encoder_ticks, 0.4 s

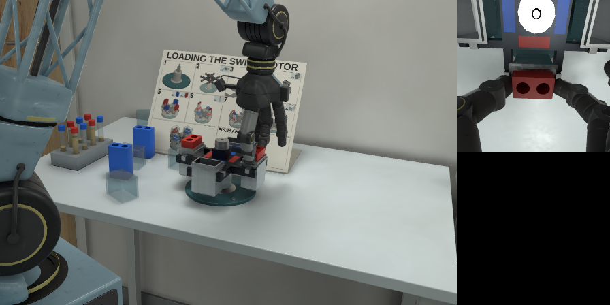R joints 17 15 18 112 -5 54 -14, 627 -11 119, 1 1 -100, 95 30 1, 46, tips 0 -37 175, 30 95 176, 0 33 178, -30 94 176. Torso joints 321. Base. Camera -213 -663 514, 70 61 -36, 67 -74 3
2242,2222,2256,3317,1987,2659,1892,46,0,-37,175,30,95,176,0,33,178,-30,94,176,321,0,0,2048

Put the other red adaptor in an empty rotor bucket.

2242,2222,2256,3318,1987,2659,1892,59,0,-45,175,30,104,171,0,42,178,-30,104,171,321,0,0,2048
